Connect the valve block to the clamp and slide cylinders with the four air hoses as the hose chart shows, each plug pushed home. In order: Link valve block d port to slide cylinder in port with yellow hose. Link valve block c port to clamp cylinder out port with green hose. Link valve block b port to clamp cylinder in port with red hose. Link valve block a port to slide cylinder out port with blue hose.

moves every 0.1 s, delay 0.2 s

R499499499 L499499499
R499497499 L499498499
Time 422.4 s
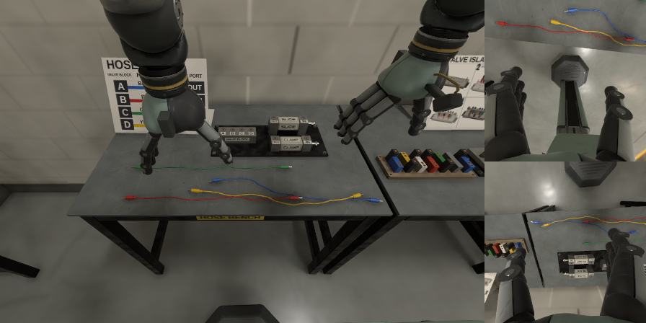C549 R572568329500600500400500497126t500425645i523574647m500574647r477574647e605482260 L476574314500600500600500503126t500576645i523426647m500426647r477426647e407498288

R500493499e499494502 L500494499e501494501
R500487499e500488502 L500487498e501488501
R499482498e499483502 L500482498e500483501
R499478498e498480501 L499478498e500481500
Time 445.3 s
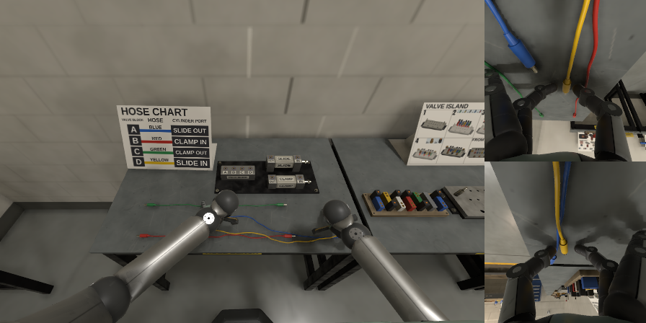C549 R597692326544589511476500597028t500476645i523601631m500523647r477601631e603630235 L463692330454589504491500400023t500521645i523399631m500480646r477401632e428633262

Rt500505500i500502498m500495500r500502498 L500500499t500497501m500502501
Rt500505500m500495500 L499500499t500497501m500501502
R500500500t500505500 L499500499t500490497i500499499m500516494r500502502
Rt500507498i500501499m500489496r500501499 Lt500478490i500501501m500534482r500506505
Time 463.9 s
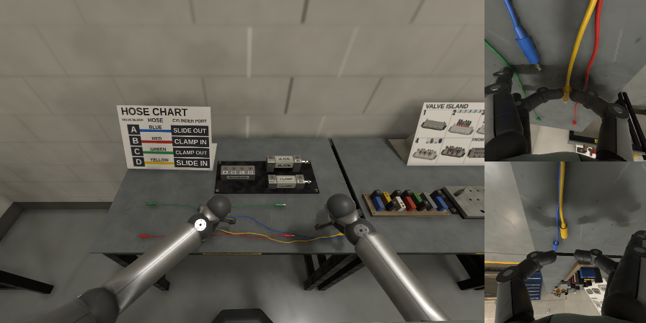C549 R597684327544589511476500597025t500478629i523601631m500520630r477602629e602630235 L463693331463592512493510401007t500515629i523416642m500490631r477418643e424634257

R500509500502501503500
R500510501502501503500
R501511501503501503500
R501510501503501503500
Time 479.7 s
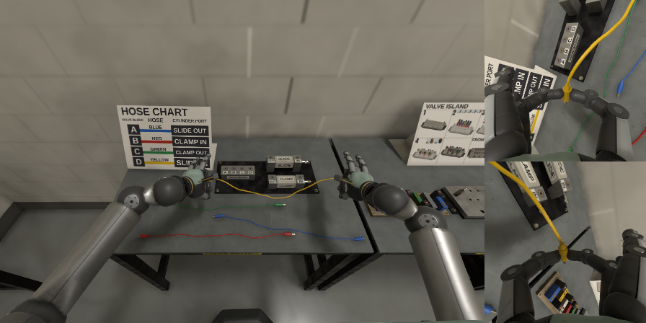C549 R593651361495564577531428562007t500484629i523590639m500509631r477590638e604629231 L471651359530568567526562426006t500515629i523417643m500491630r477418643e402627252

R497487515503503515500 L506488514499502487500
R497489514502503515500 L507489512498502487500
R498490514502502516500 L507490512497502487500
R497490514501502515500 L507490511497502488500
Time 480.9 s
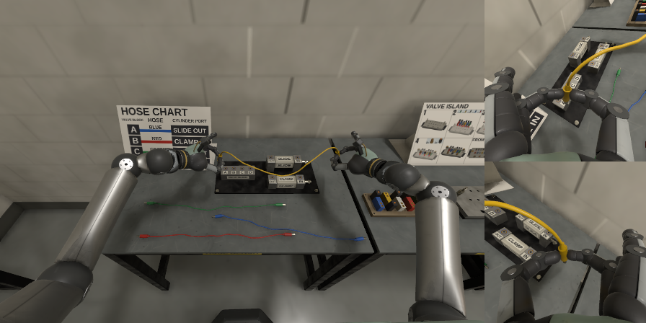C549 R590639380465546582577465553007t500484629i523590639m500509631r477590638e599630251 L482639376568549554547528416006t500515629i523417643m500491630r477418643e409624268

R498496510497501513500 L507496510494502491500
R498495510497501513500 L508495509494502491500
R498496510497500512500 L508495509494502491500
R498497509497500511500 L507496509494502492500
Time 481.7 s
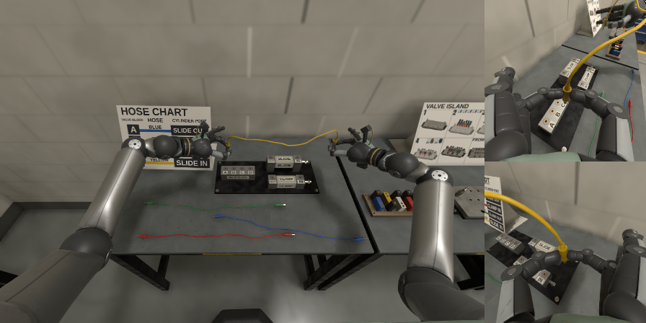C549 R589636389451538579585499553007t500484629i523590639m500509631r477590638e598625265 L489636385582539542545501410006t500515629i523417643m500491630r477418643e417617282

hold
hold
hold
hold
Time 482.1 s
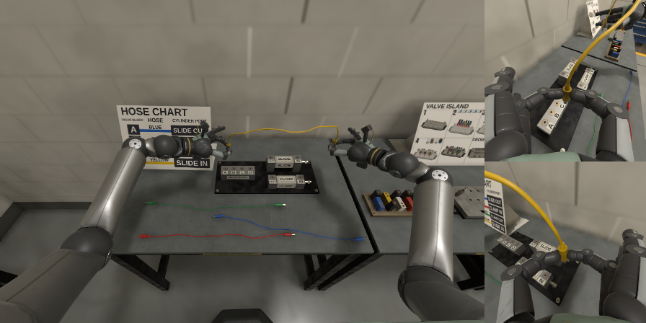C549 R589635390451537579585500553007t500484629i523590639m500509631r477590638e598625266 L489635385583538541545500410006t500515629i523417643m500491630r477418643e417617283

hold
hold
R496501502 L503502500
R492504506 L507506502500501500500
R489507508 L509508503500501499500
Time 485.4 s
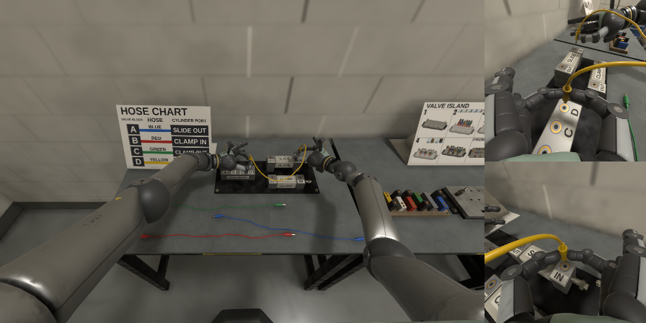C549 R566665409451535580585499553007t500484629i523590639m500509631r477590638e584623280 L510669397589531533535499406006t500515629i523417643m500491630r477418643e450599304

R498499498500500500500
hold
hold
hold
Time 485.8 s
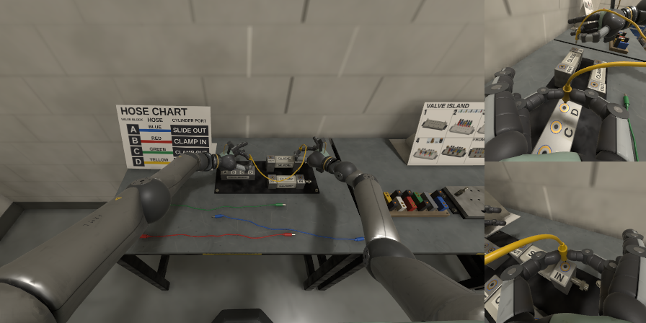C549 R566665409451534580585499552007t500484629i523590639m500509631r477590638e584623280 L510669397589531533535499406006t500515629i523417643m500491630r477418643e450599304

R499498499
hold
Re500504502 L498496497e509498504
Re500511501 Le517497506
R500498498e500514500 Le514498507
Re500515500 Le502500508
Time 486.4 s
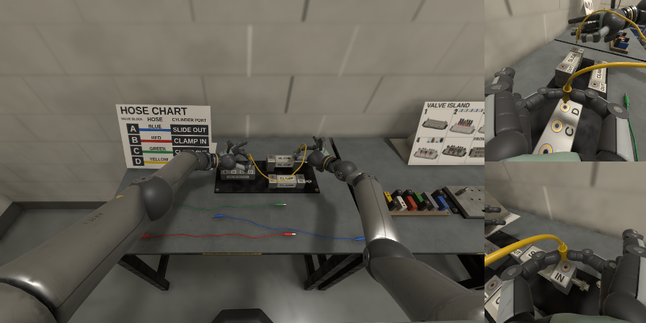C549 R566664409451534580585499552007t500484629i523590639m500509631r477590638e584623280 L510668397589531533535499406006t500515629i523417643m500491630r477418643e451597305

Re500517501 L499497496e492504508
Re500517502 Lt500496498m500504498e488506507
Re501514502 Le488507506
Re501511503 Le488508504
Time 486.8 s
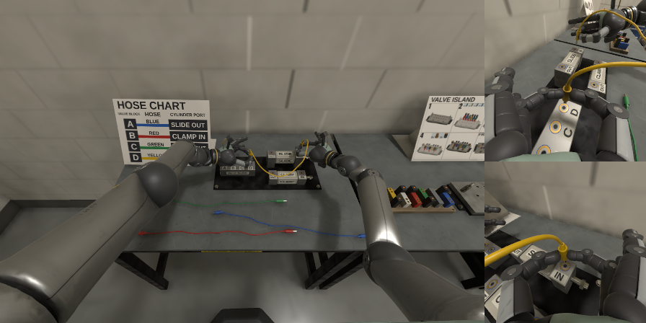C549 R566656409451534580585499552007t500484629i523590639m500509631r477590638e583623278 L510660397589531534536499407006t500515629i523417643m500491630r477418643e455589308

R499499499e501509503 L499498497e489509502
hold
hold
hold
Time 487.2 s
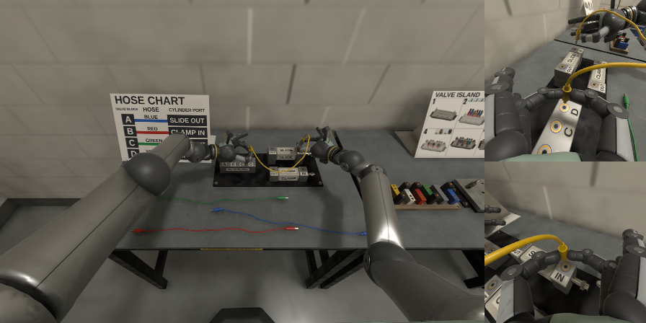C549 R566651409451534580585500552007t500484629i523590639m500509631r477590638e584624278 L510654397589531533535499406006t500515629i523417643m500491630r477418643e452585310

hold
hold
L499500497
L499501497500499500500e494506499
L500502497500498500500e494506499
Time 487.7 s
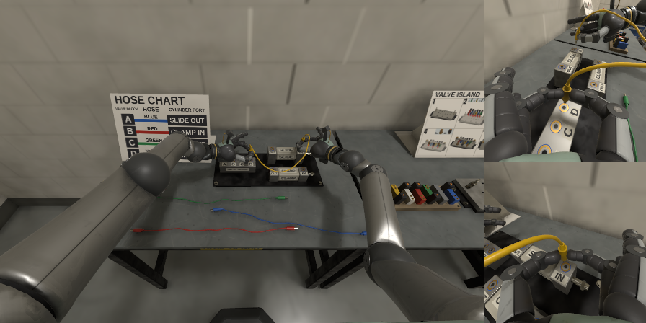C549 R566651409451534580585499552007t500484629i523590639m500509631r477590638e584624278 L510654397589531533535499406006t500515629i523417643m500491630r477418643e451586310

L500503497500497500500e494507498
L500504496
L499505496499498501500e493508497
L499504497500497501500e495507498
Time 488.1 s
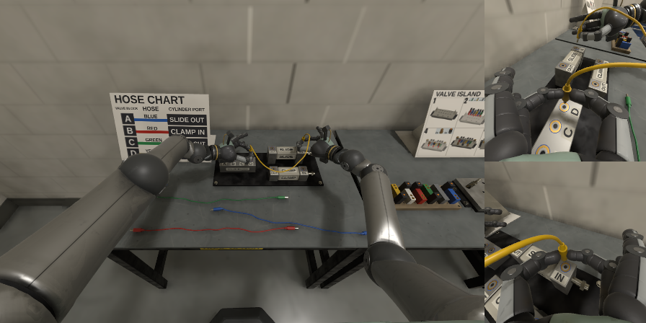C549 R566650409451534580585499552007t500484629i523590639m500509631r477590638e584624278 L511656397588531535538499407006t500515629i523417643m500491630r477418643e450586310

L500503498500497500500
L499503497500498500500e494508497
L499502496
L498500497500499500500e495507497
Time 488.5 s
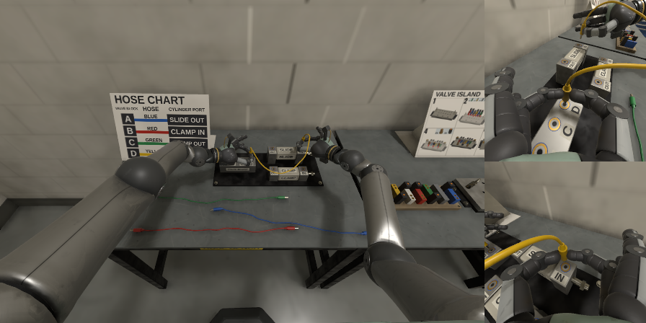C549 R566651409451534580585499552007t500484629i523590639m500509631r477590638e584624278 L511659397587532539541499409006t500515629i523417643m500491630r477418643e449588310

hold
hold
hold
hold
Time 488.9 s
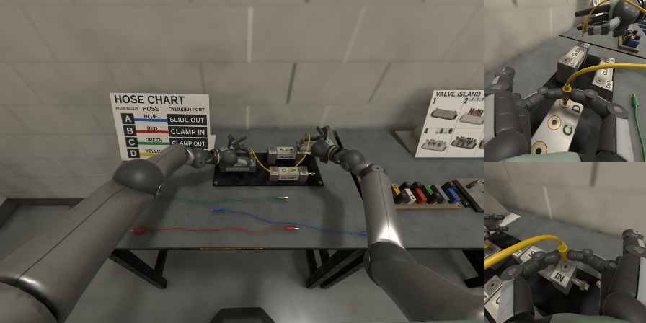C549 R566650409451534580585499552007t500484629i523590639m500509631r477590638e584624278 L511659397586532540542499409006t500515629i523417643m500491630r477418643e447589309

hold
L500498497
L500499497e496509496
L500500497e494512494
L499501496e494513493
L498501497e494514492
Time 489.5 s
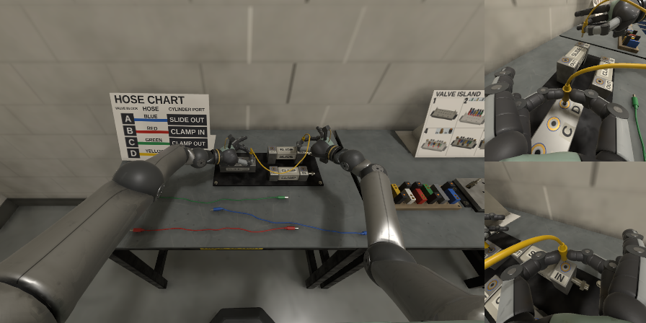C549 R566650409451534580585499552007t500484629i523590639m500509631r477590638e584624278 L511660397586532540542499409006t500515629i523417643m500491630r477418643e447590309

L499501497e494514493
L500501496t500497498
L499500497i500497498m500502499r500497498
L499500496i500495497r500495497
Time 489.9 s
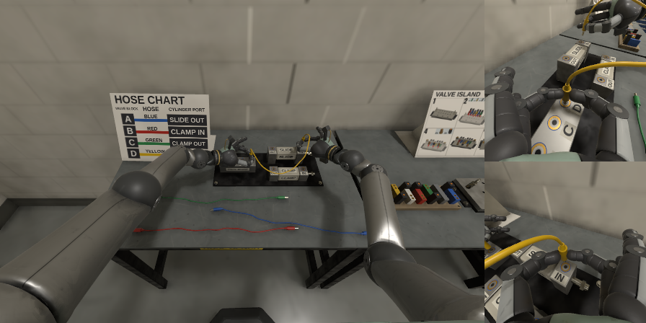C549 R566650409451534580585499552007t500484629i523590639m500509631r477590638e584624278 L511661397586532539542499409006t500515629i523417643m500491630r477418643e445596306

L499501496t500498499i500494496r500494496
L499502497m500503499r500495497
L499502497t500497499i500498499m500504499r500498499
L499501497i500501501m500505498r500501501
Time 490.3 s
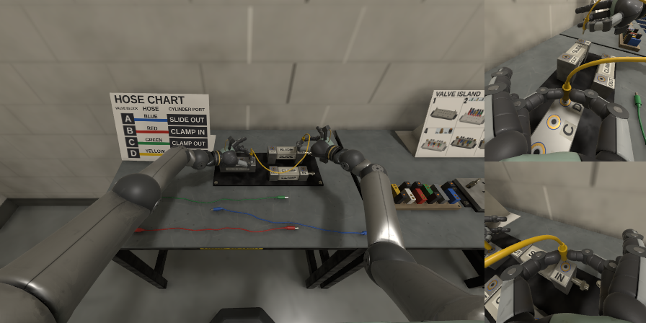C549 R566650409451534580585499552007t500484629i523590639m500509631r477590638e584624278 L511662397586532540542499409006t500514628i523413641m500490631r477414641e444597306

L499501497i500503502r500503502
L499497497t500496498i500505503r500504502
Lr500504502
Li500503502
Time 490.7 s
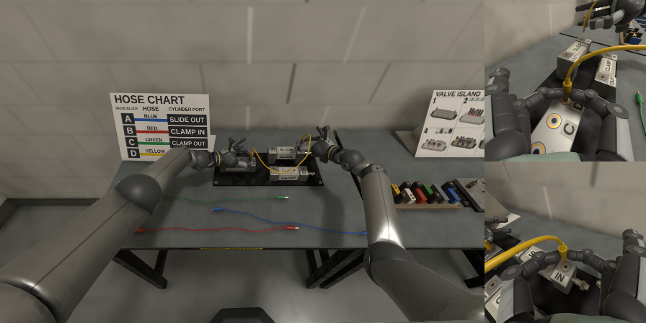C549 R566650410451534580585499552007t500484629i523590639m500509631r477590638e584624278 L511663398586532539542499409006t500515629i523412640m500490631r477412640e445597305

hold
hold
hold
R499500499 Lt500497498
R499501499499500499500t500504498i500499501m500494497r500499501 Li500500499
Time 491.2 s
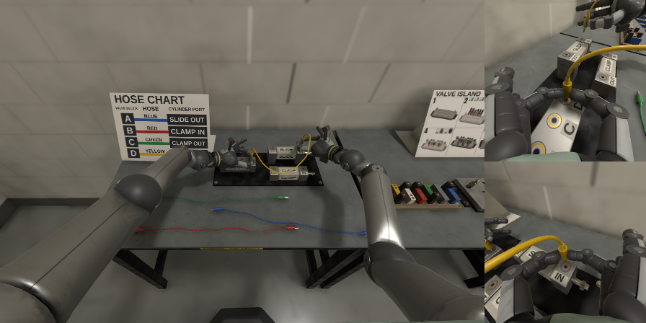C549 R566650409451534580585499552007t500484629i523590639m500509631r477590638e584624278 L511663398586532540542499409006t500515629i523416643m500490631r477416642e445597305

R499502499i500495503r500495503 Lt500496498m500505497
R499502499499499498500i500494503m500493497r500494504 Li500501500r500501501
R499503499498499498500t500505498i500495503r500493504
R499503499498500498500i500494503r500493504
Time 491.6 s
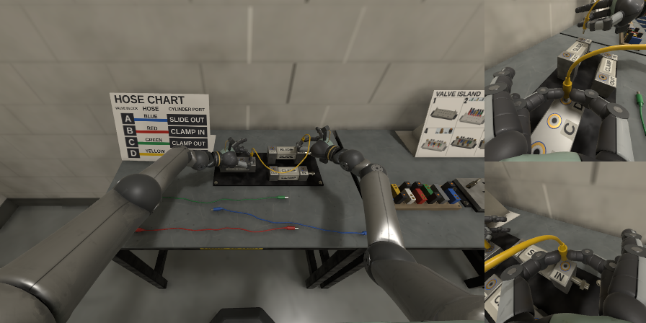C549 R566652409451535580585499553007t500485629i523588640m500509631r477588640e584624278 L511663398586532540542499409006t500515629i523417642m500491631r477416642e445597305

R499503499i500494503r500494503
R499502499499500499500
Ri500496502m500493496r500497501
hold
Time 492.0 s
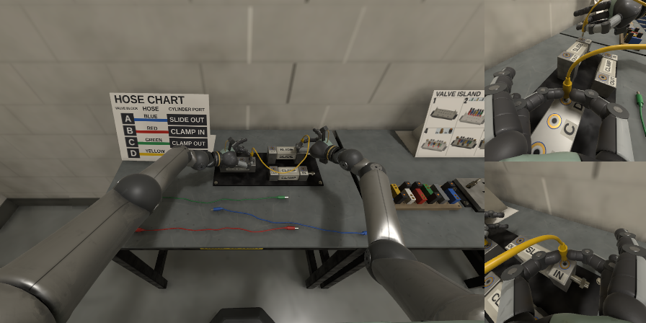C549 R566653410451538579585498553006t500485629i523581644m500509631r477581644e584624279 L511663398586532540542499409006t500515629i523418643m500491631r477417643e445597305

hold
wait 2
R499500498500499499500
R499502498
R499502499
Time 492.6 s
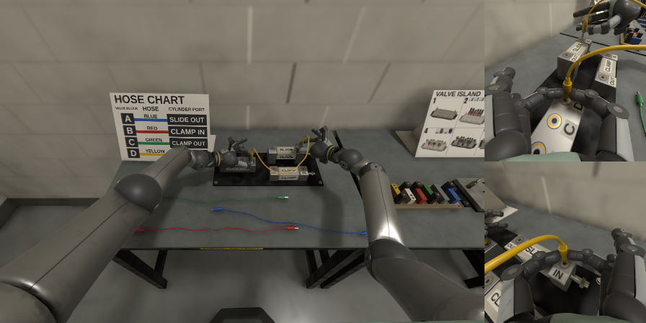C549 R566654410452539578585498553006t500485629i523578645m500509631r477578645e584623279 L511663398586532540542499409006t500515629i523418643m500491631r477417643e445597305

R499502499
R499501499
R499502498 Lt500497498
R499502498 Lt500498499i500497499m500503498r500497498
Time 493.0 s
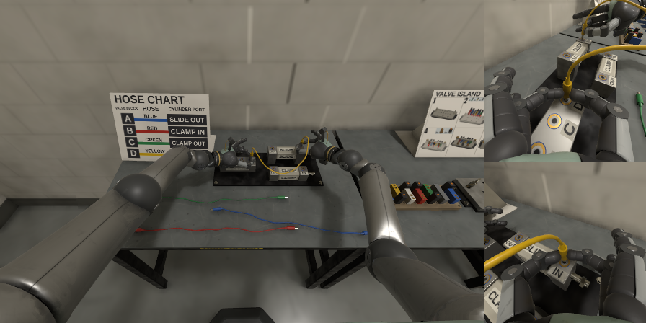C549 R566655410451539578584498554006t500485629i523578645m500509631r477578645e585623280 L511663398586532540542499409006t500515629i523418643m500491631r477417643e445597305

Li500495497r500495497
R499500499 Li500494497r500494496
Li500495497r500495497
hold
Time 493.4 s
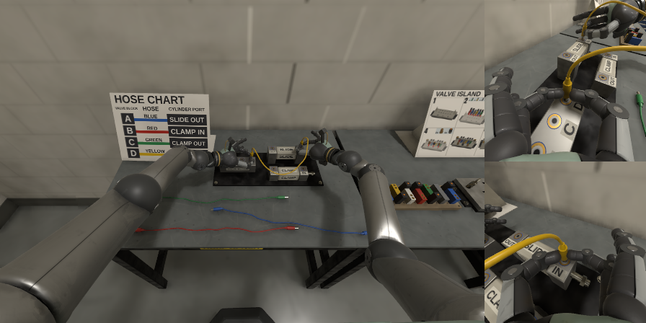C549 R566656409451539578584498554006t500485629i523578645m500509631r477578645e585623280 L511663398586532540542499409007t500515629i523415641m500491631r477414641e445597305

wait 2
Rt500506497i500501499m500490494
Rt500507496m500488493
Rt500508496
R499500499i500499500
hold
Rt500509495m500486491
Rt500510494m500484489
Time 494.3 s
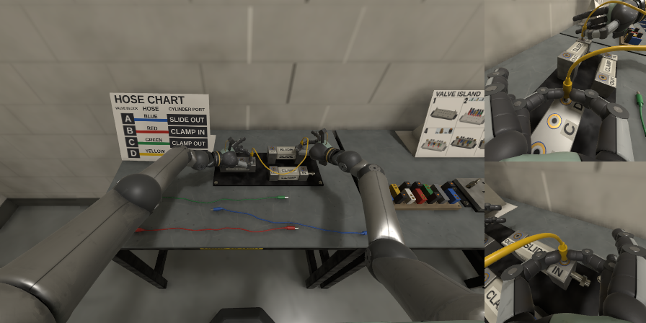C549 R566656410451539578584498554006t500485629i523578645m500509631r477578645e585623280 L511663398586532540542499409007t500515629i523410639m500491631r477410639e445597305

Rt500512493i500501500m500482488
Rt500513492m500480486 Li500499499r500499499
Rt500515491m500478484
Rt500516490m500476482
hold
Rr500499501
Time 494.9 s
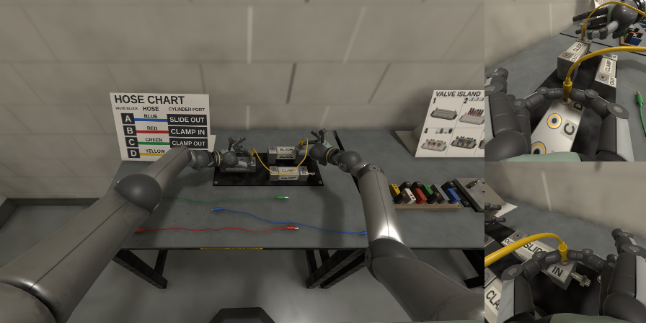C549 R566657410451539578584498554006t500485629i523578645m500509631r477578645e585623280 L511663398586532540542499409007t500515629i523410638m500491631r477410638e445597305

Ri500499500
hold
R499500499
R499501499
R499502499
hold
R499502499
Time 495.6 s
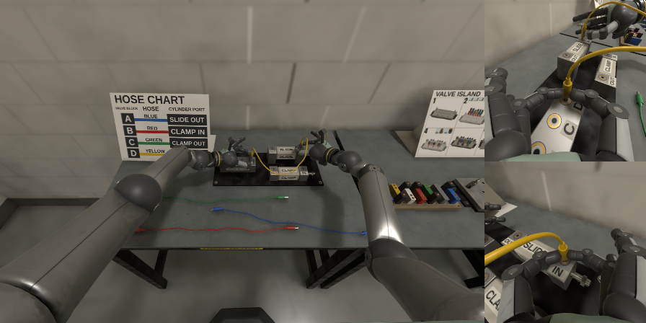C549 R566657410451539578584498554006t500485629i523577645m500509631r477577646e585623280 L511663398586532540542499409007t500515629i523410638m500491631r477410638e445597306

R499503499
hold
R499502499
hold
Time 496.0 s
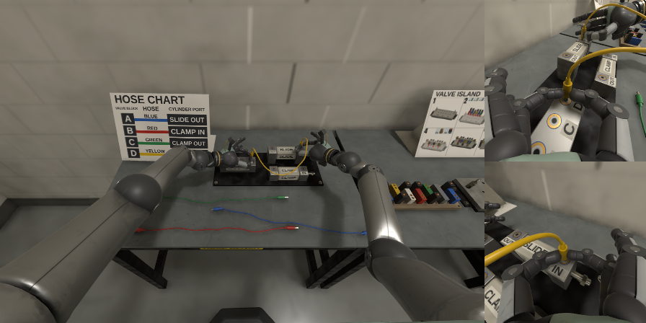C549 R566657410451539578584498554006t500485629i523577645m500509631r477577646e584623280 L511663398586532540542499409007t500515629i523410638m500491631r477410638e445597306

R500502499
R500503499
R500504499
R500504499
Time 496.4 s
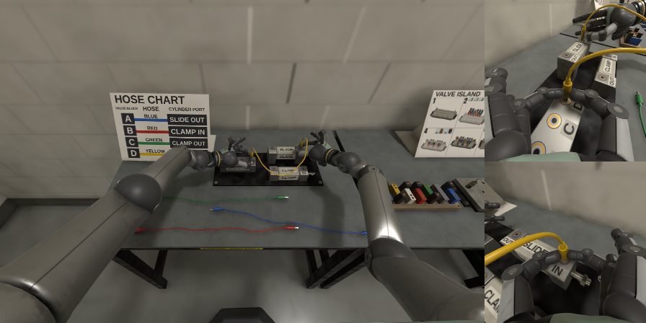C549 R566658410451539578584498554006t500485629i523577645m500509631r477577646e585623280 L511663398586532540542499409007t500515629i523410638m500491631r477410638e445597306

R500505499
hold
R500506499
hold
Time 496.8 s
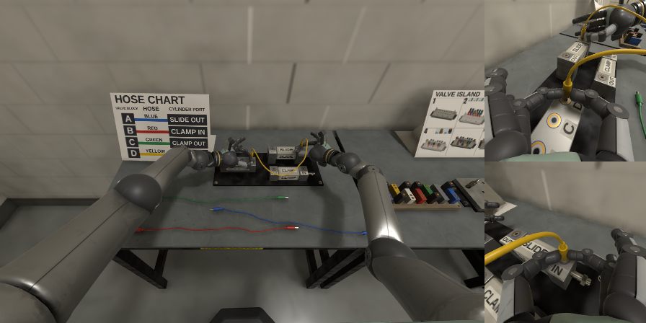C549 R566658410451539578584497554006t500485629i523577645m500509631r477577646e585623281 L511663398586532540542499409007t500515629i523410638m500491631r477410638e445597306

hold
hold
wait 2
R499505499
hold
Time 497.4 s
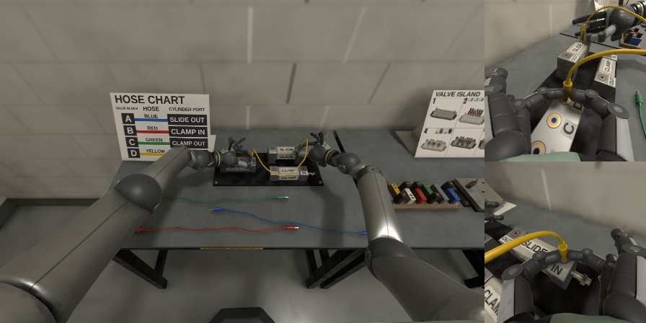C549 R566659410451539578584497554006t500485629i523577645m500509631r477577646e585623281 L511663398586532540542499409007t500515629i523410638m500491631r477410638e445597306

R500506498
R500507498
R500507499499500499500
R500507499
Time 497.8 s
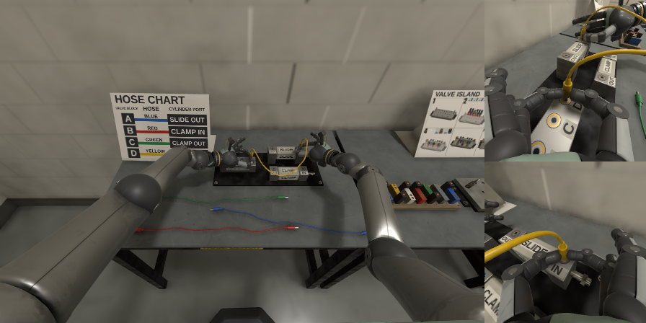C549 R566659410451539578584497554006t500485629i523577645m500509631r477577646e585623281 L511663398586532540542499409007t500515629i523410638m500491631r477410638e445597306

R500506498
R499507499
R499507499
hold
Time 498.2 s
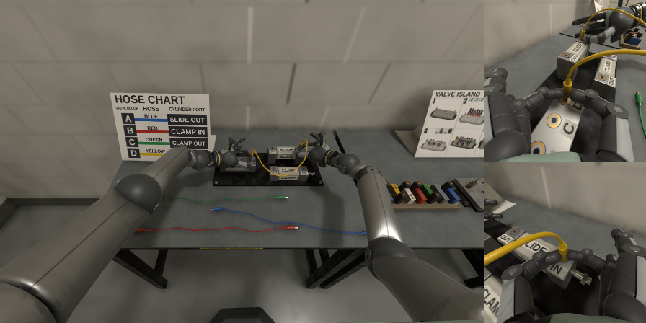C549 R566660410451539578584497554006t500485629i523577645m500509631r477577646e585623281 L511663398586532540542499409007t500515629i523410638m500491631r477410638e445597306

L500499498
hold
hold
R499505499
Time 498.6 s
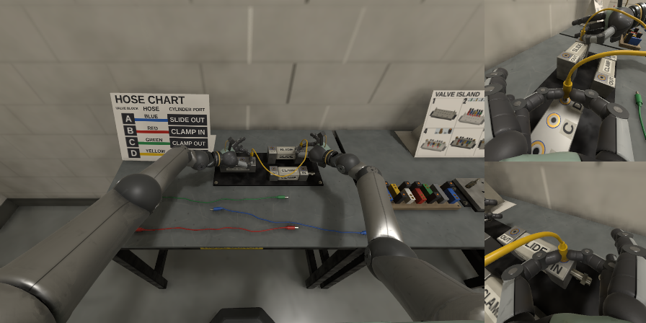C549 R566660410451539578584497554006t500485629i523577645m500509631r477577646e585623281 L511663398586532540542499409007t500515629i523410638m500490631r477410638e445597306

R499504499
R499502499
R499500499
R499498499
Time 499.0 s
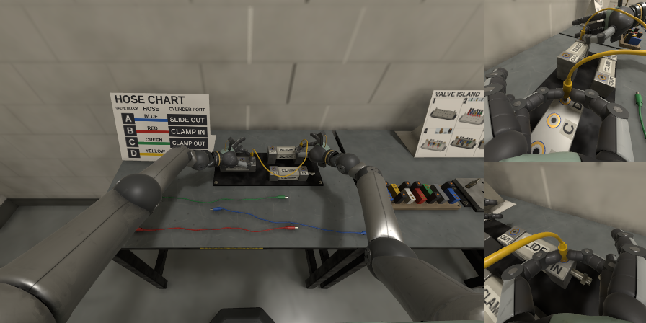C549 R566659410451540578584497554006t500485629i523577645m500509631r477577646e585623281 L511663398586532540542499409007t500515629i523410638m500490631r477410638e445597306

R499497499
Rt500514490m500478484
R499496499t500511493i500498501m500483489r500498500
Rt500508495m500488492r500498501
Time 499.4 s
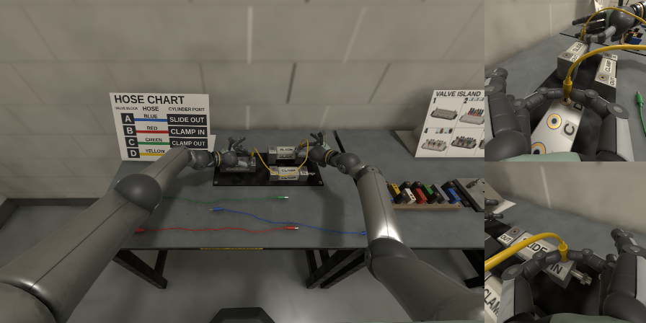C549 R566659410451540578584497554006t500485629i523577645m500509631r477577646e584623280 L511663398586532540542499409006t500515629i523410638m500491631r477410638e445597305

Rt500509494i500499501m500485491r500499500
Rt500511493i500501500m500483489r500501500
Rt500512492m500481487
Rt500514491m500479485r500502499
Rt500515490m500477483
Rt500516489m500476481
hold
Lm500504498
R499498499 Lt500497498i500501501r500501501e497504498
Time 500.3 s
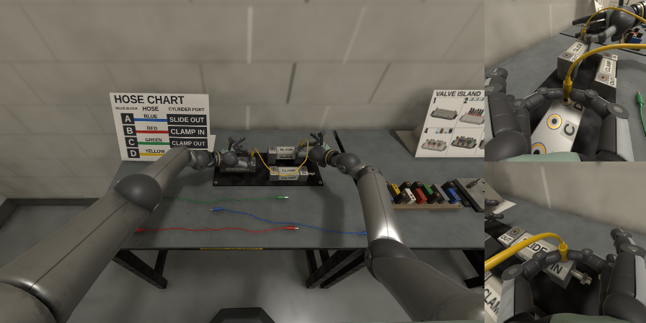C549 R566659409451540578584497554006t500485629i523577645m500509631r477577645e584623280 L511663398586532540542499409006t500515629i523410638m500491631r477410638e445597305

R499500499 L498497495i500503502m500505498r500503502
Lt500498499m500503499
Li500501501r500501501e496506496
L500498496i500499499m500503498r500499499
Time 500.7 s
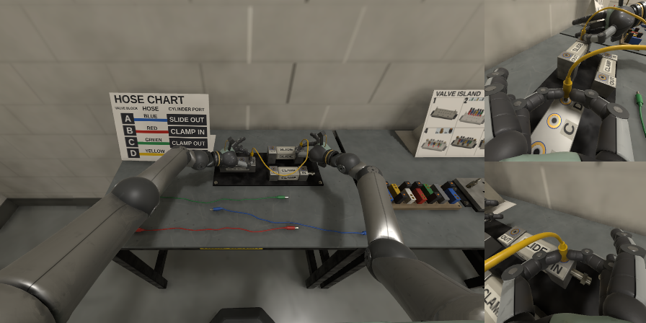C549 R566659410451539578584497554006t500485629i523577645m500509631r477578645e584623280 L511663397586532540542499409006t500515629i523411639m500491631r477411639e443598304

L499498495i500498499r500498499
hold
L498498496
hold
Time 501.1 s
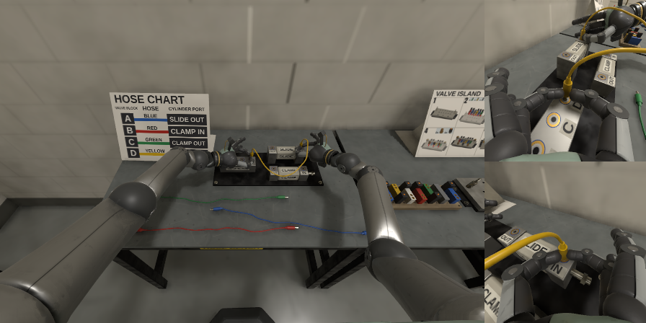C549 R566659410451540578584497554006t500485629i523577645m500509631r477578645e584623280 L511662397586532540542499409006t500515629i523410639m500491631r477410639e441601303

hold
L499497497
hold
hold
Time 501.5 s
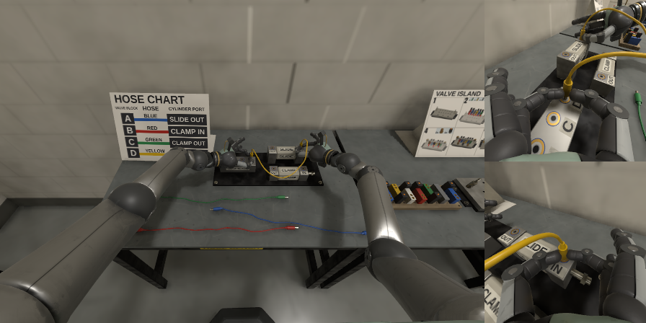C549 R566659410451540578584497554006t500485629i523577645m500509631r477578645e584623280 L510663397586532540542499409006t500515629i523410639m500491630r477410639e441601303

hold
hold
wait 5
Le496503497
hold
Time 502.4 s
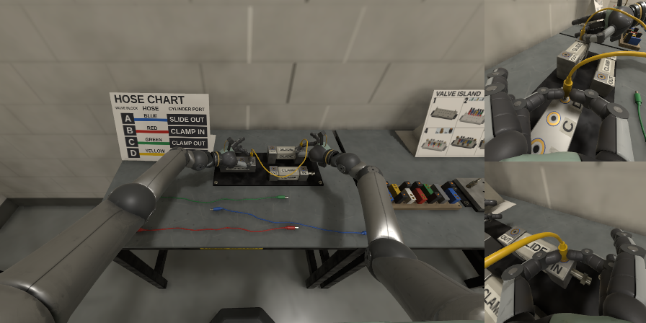C549 R566659410451540578584497554006t500485629i523577645m500509631r477578645e584623280 L510662397586532540542499409006t500515629i523410639m500491630r477410639e441602302

L499497496
L499495497
L499494497
L499493497
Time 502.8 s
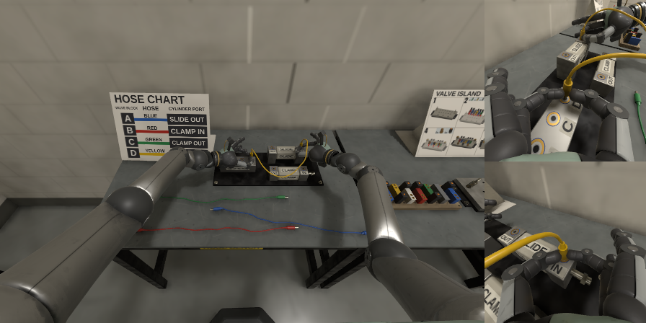C549 R566659410451540578584497554006t500485629i523577645m500509631r477578645e584623280 L510662397586532540542499409006t500515629i523410639m500491630r477410639e439603301

L499492497t500498500m500502500
L499492497t500500501i500488491m500499502r500488491
L499494495500498500500t500496501m500502502
L497496493500495500500t500495500i500490492m500504501r500490492
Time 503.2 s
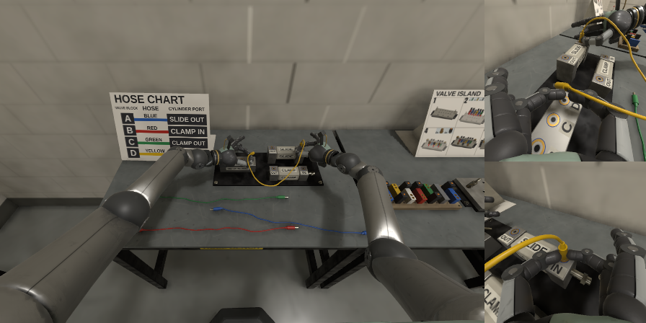C549 R566659410451540578584497554006t500485629i523577645m500509631r477578645e584623280 L510660397586532540542499409002t500513628i523410639m500494629r477410639e437605299

L494497491500493500500m500505500
L493495491500492500500t500495500m500506500
L492495491500490500500t500495500e490521473
L492496490500489500500m500504499
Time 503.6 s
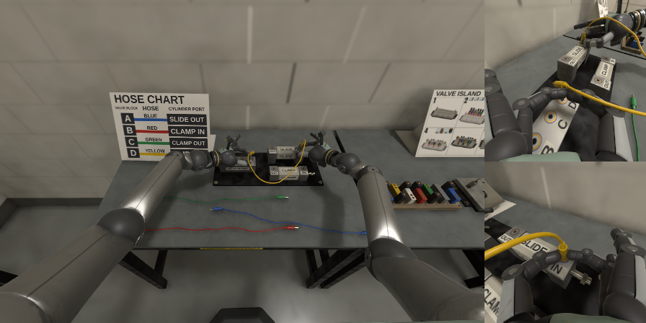C549 R566659410451540578584497554006t500485629i523577645m500509631r477578645e584623280 L509658395584533544547499412000t500510629i523399630m500495631r477399630e432614291

R499499499 L503501502500505500500t500494499
L506502506t500493498
L501497505
L499501496500500500500t500497497i500501501m500507495r500501501
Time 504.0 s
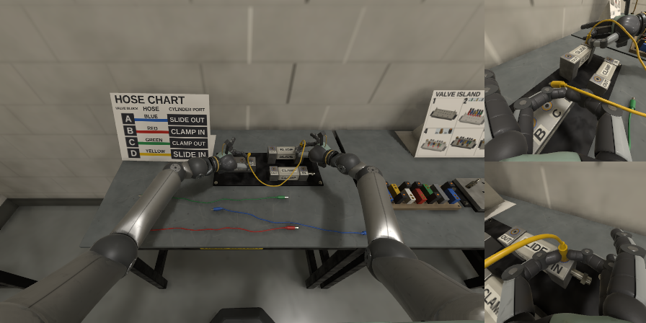C549 R566659410452540578584497554006t500486629i523577645m500509632r477578645e585623281 L508659393580534550554499416000t500509631i523398629m500495633r477398629e430619286

Li500505504m500509495r500505504
Lt500496495i500506505m500511493r500506505
Lt500495496i500506505r500506505
Li500506505m500510494r500506505
